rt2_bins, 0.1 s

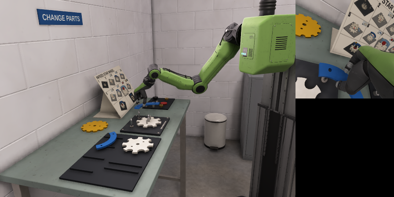R 539 -381 93, -4 5 -100, 62 -78 -6, 13, tips 19 26 124, 15 65 125, 6 45 63, -10 43 56. Base. Camera 804 879 512, -23 -93 -29, -97 25 -5

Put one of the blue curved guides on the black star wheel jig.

0 136 135 128 128 129 141 255 128 128 128 128 128 128 128 128 128 128 128 128 128 128 128
